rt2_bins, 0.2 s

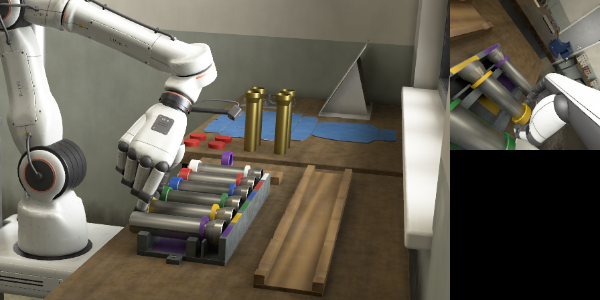R 311 -112 49, -28 10 -96, -2 -99 -10, 30, tips 20 31 177, 22 101 178, 9 64 89, -14 61 80, -31 59 72. Camera 750 -1450 495, -20 95 -23, 97 22 5

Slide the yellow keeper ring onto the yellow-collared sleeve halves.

0 130 129 127 128 128 128 227 128 128 128 128 128 128 128 128 128 128 128 128 128 128 128
